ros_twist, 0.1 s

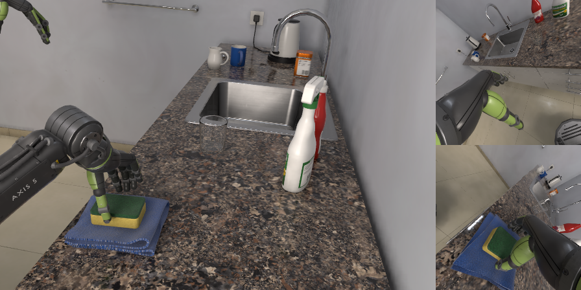R 402 -383 59, 13 -11 -99, 61 79 0, 86, tips 15 -4 124, 21 97 125, 4 97 125, -12 98 121, -28 97 106. L 351 58 286, 1 0 -100, -100 0 -1, 96, tips 15 12 123, 21 -106 124, 4 -106 125, -13 -107 122, -28 -104 102. Camera 189 -991 504, 54 71 -45, 81 -58 6

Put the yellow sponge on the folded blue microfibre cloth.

right_twist: {linear: {x: -0.021, y: 0.013, z: 0.160}, angular: {x: 0.00, y: 0.00, z: 0.00}}
right_gripper: {position: 0.088}
right_thumb: {thumb_x: 0.000, thumb_y: 0.000, thumb_z: 0.000}
right_index: {index_x: 0.000, index_y: 0.000, index_z: 0.000}
right_middle: {middle_x: 0.000, middle_y: 0.000, middle_z: 0.000}
right_ring: {ring_x: 0.000, ring_y: 0.000, ring_z: 0.000}
right_little: {little_x: 0.000, little_y: 0.000, little_z: 0.000}
left_twist: {linear: {x: 0.000, y: 0.000, z: 0.000}, angular: {x: 0.00, y: 0.00, z: 0.00}}
left_gripper: {position: 0.096}
left_thumb: {thumb_x: 0.000, thumb_y: 0.000, thumb_z: 0.000}
left_index: {index_x: 0.000, index_y: 0.000, index_z: 0.000}
left_middle: {middle_x: 0.000, middle_y: 0.000, middle_z: 0.000}
left_ring: {ring_x: 0.000, ring_y: 0.000, ring_z: 0.000}
left_little: {little_x: 0.000, little_y: 0.000, little_z: 0.000}
